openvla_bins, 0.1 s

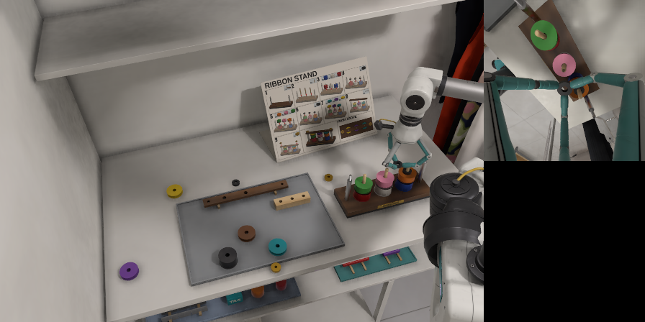R 487 30 1357, 7 71 70, 74 -50 44, 22, tips 0 -17 166, 16 9 167, -14 8 167. Base. Camera 1133, -7 -71 -70

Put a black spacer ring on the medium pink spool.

123 127 129 128 128 128 10 128 128 128 128 128 128 128 128 128 128 128 128
